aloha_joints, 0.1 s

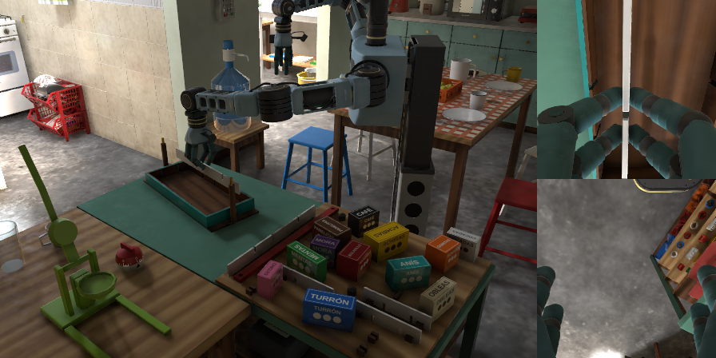R joints -14 128 30 118 -52 83 131, 385 -261 305, 0 0 -100, 0 100 0, 112, tips 19 -66 131, 19 66 131, -19 66 131, -19 -66 131. L joints 87 30 -95 62 -89 83 81, 592 213 101, -1 0 -100, 66 75 -1, 0, tips 19 7 130, 19 -8 131, -19 -8 131, -19 7 131. Torso joints 729. Base. Camera 122 1623 779, 16 -88 -45, -99 -16 -2
[1.513, 0.524, -1.657, 1.080, -1.558, 1.455, 1.410, 0.00, 0.019, 0.007, 0.130, 0.019, -0.008, 0.131, -0.019, -0.008, 0.131, -0.019, 0.007, 0.131, -0.238, 2.241, 0.527, 2.064, -0.900, 1.442, 2.280, 1.00, 0.019, -0.066, 0.131, 0.019, 0.066, 0.131, -0.019, 0.066, 0.131, -0.019, -0.066, 0.131, 0.729, 0.000, 0.000, 0.000]

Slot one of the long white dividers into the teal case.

[1.487, 0.489, -1.665, 1.017, -1.558, 1.450, 1.395, 0.00, 0.019, -0.012, 0.120, 0.019, 0.023, 0.111, -0.019, 0.023, 0.110, -0.019, -0.022, 0.111, -0.237, 2.241, 0.527, 2.064, -0.900, 1.442, 2.280, 1.00, 0.019, -0.066, 0.131, 0.019, 0.066, 0.131, -0.019, 0.066, 0.131, -0.019, -0.066, 0.131, 0.729, 0.000, 0.000, 0.000]
